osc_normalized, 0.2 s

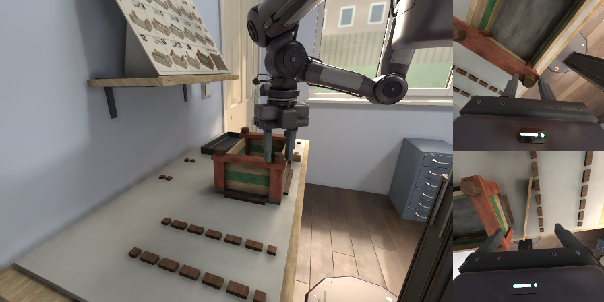R 437 -80 153, 0 0 -100, 0 -100 0, 110. L 355 233 138, 1 -1 -100, -81 -59 0, 41. Camera 251 702 323, 43 -83 -34, -89 -45 -3

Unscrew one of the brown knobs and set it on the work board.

[0.000, 0.000, 0.000, 0.000, 0.000, 0.000, -1.00, 0.002, 0.002, 0.000, -0.005, 0.004, -0.372, 0.25]
